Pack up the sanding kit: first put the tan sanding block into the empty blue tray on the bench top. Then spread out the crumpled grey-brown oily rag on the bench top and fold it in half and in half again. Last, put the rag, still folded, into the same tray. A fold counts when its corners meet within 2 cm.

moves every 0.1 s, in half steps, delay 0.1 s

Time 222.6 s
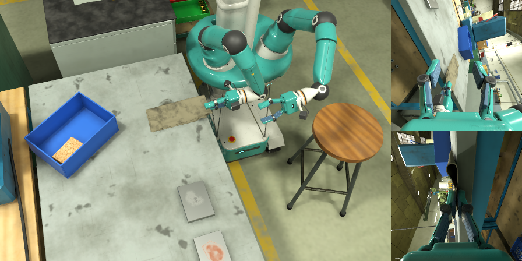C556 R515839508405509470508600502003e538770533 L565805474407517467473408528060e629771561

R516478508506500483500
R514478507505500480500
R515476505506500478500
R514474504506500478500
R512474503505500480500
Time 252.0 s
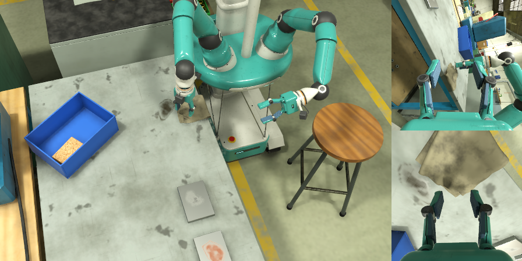C556 R490825494498600500585502448050e490750564 L565805474407517467473408528060e629771561

R492498507500536500500
R491498509500534500500
R490500506502534501500
R488502506502534501505
R488504506500534500503
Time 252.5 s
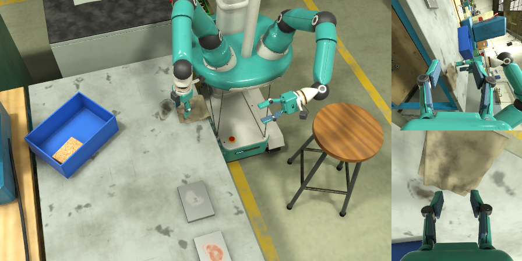C556 R488826495498600501563502422050e490750564 L565805474407517467473408528060e629771561

R490506506501536498500
R492504507501536498504
R493506506500534500500
R494506504500534500500
R494508504500534500500
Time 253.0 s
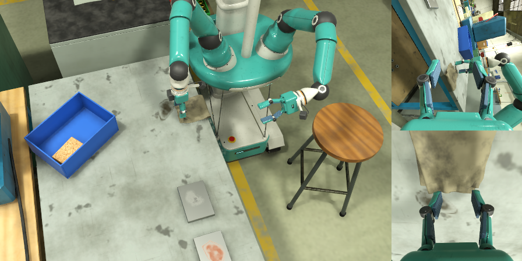C556 R485829497499600502533502406054e489750564 L565805474407517467473408528060e629771561

R496510503500534500500
R498508504500532500500
R499506502500528500500
R499506502500520500500
R499506502500514500500
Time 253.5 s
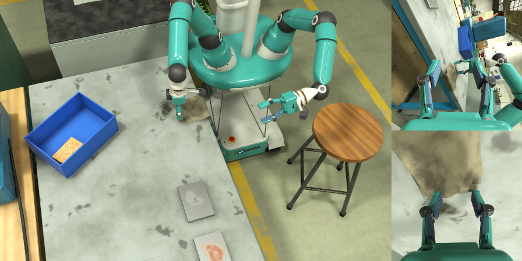C556 R485832497500600503504503400054e489751564 L565805474407517467473408528060e629771561

R499502502500508500500
hold
hold
R500502496
R502506492
R501508494
